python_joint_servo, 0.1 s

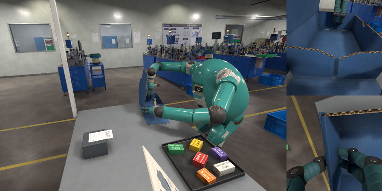R joints 103 63 -69 110 84 -96 -18, 502 -184 849, 8 -15 -99, 5 99 -15, 7, tips 0 -12 143, 12 12 144, -12 12 144. L joints 71 61 -51 92 140 -49 9, 521 52 836, -3 -94 -33, -100 3 0, 126, tips 0 92 134, 12 -88 137, -12 -86 139. Torso joints 378. Base. Camera 752 1057 1304, -15 -93 -33, -99 17 -3
right.servo_j([1.804, 1.100, -1.203, 1.914, 1.461, -1.682, -0.308])
right.gripper.move(0.007)
right.move_thumb(0.000, -0.012, 0.143)
right.move_index(0.012, 0.012, 0.144)
right.move_middle(-0.012, 0.012, 0.144)
left.servo_j([1.235, 1.067, -0.897, 1.609, 2.448, -0.849, 0.152])
left.gripper.move(0.126)
left.move_thumb(0.000, 0.092, 0.134)
left.move_index(0.012, -0.088, 0.137)
left.move_middle(-0.012, -0.086, 0.139)
torso.move(0.378)
base.move(0.000, 0.000, 0.000)

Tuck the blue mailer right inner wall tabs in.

right.servo_j([1.822, 1.059, -1.234, 1.900, 1.436, -1.727, -0.286])
right.gripper.move(0.000)
right.move_thumb(0.000, 0.006, 0.134)
right.move_index(0.012, 0.000, 0.139)
right.move_middle(-0.012, -0.002, 0.138)
left.servo_j([1.235, 1.064, -0.899, 1.610, 2.447, -0.846, 0.153])
left.move_thumb(0.000, 0.080, 0.142)
left.move_index(0.012, -0.084, 0.140)
left.move_middle(-0.012, -0.067, 0.147)
